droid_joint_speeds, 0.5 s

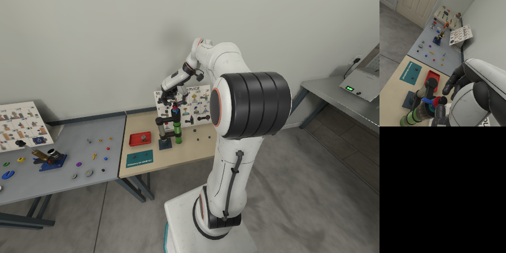R joints 17 6 96 10 94 -123, 553 -12 1089, 0 0 -100, 35 93 0, 13, tips 25 43 155, 24 91 156, 9 62 103, -14 55 91, -30 55 84. Torso joints 455. Base. Head -23 48. Camera 14 125 1521, 62 -26 -74, -39 -92 0

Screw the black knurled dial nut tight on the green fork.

[0.00, 0.09, -0.11, -0.01, 0.02, 0.01, 0.91, 0.000, 0.000, 0.000, 0.000, 0.000, 0.000, 0.000, 0.000, 0.002, 0.000, 0.003, 0.005, -0.001, -0.001, 0.002, 0.000, 0.000, 0.000, 0.000, 0.00, 0.00]
